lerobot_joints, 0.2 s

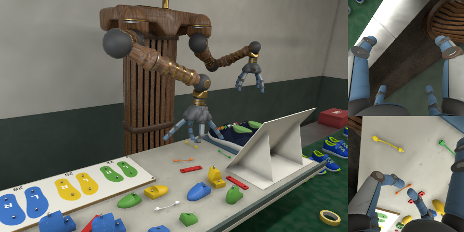R joints 42 93 -115 124 76 -73 104, 530 -163 75, 2 -9 -100, 94 -34 5, 17, tips 0 -19 163, 146 0 157, 0 18 163, -146 0 157. L joints -56 -66 101 135 80 -115 96, 267 605 220, 0 0 -100, 0 -100 0, 195, tips 0 110 179, 110 0 179, 0 -110 179, -110 0 179. Torso joints 498. Base. Camera 1336 -947 557, -74 60 -31, 62 79 4
{"right_j1.pos": 41.9, "right_j2.pos": 92.6, "right_j3.pos": -114.5, "right_j4.pos": 123.8, "right_j5.pos": 76.1, "right_j6.pos": -73.3, "right_j7.pos": 104.0, "right_grip.pos": 9, "right_thumb_x.pos": 0.0, "right_thumb_y.pos": -18.6, "right_thumb_z.pos": 163.2, "right_index_x.pos": 146.1, "right_index_y.pos": -0.2, "right_index_z.pos": 157.4, "right_middle_x.pos": 0.2, "right_middle_y.pos": 17.9, "right_middle_z.pos": 162.7, "right_ring_x.pos": -146.0, "right_ring_y.pos": -0.2, "right_ring_z.pos": 157.3, "left_j1.pos": -55.9, "left_j2.pos": -65.6, "left_j3.pos": 101.4, "left_j4.pos": 135.0, "left_j5.pos": 79.6, "left_j6.pos": -114.8, "left_j7.pos": 96.2, "left_grip.pos": 100, "left_thumb_x.pos": 0.0, "left_thumb_y.pos": 109.8, "left_thumb_z.pos": 178.8, "left_index_x.pos": 109.8, "left_index_y.pos": 0.0, "left_index_z.pos": 178.8, "left_middle_x.pos": 0.0, "left_middle_y.pos": -109.8, "left_middle_z.pos": 178.8, "left_ring_x.pos": -109.8, "left_ring_y.pos": 0.0, "left_ring_z.pos": 178.8, "t1.pos": 497.5, "forward.pos": 0.0, "left.pos": 0.0, "turn_left.pos": 0.0}

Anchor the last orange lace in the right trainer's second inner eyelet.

{"right_j1.pos": 48.3, "right_j2.pos": 90.0, "right_j3.pos": -115.4, "right_j4.pos": 120.5, "right_j5.pos": 75.6, "right_j6.pos": -70.0, "right_j7.pos": 98.0, "right_grip.pos": 9, "right_thumb_x.pos": 0.0, "right_thumb_y.pos": -19.1, "right_thumb_z.pos": 163.0, "right_index_x.pos": 146.4, "right_index_y.pos": -0.2, "right_index_z.pos": 157.7, "right_middle_x.pos": 0.2, "right_middle_y.pos": 17.8, "right_middle_z.pos": 162.7, "right_ring_x.pos": -146.4, "right_ring_y.pos": -0.2, "right_ring_z.pos": 157.4, "left_j1.pos": -56.4, "left_j2.pos": -66.1, "left_j3.pos": 102.4, "left_j4.pos": 135.0, "left_j5.pos": 80.6, "left_j6.pos": -115.1, "left_j7.pos": 96.6, "left_grip.pos": 100, "left_thumb_x.pos": 0.0, "left_thumb_y.pos": 109.8, "left_thumb_z.pos": 178.8, "left_index_x.pos": 109.9, "left_index_y.pos": 0.0, "left_index_z.pos": 178.8, "left_middle_x.pos": 0.0, "left_middle_y.pos": -109.8, "left_middle_z.pos": 178.8, "left_ring_x.pos": -109.8, "left_ring_y.pos": 0.0, "left_ring_z.pos": 178.8, "t1.pos": 489.7, "forward.pos": 0.2, "left.pos": 0.1, "turn_left.pos": 0.0}
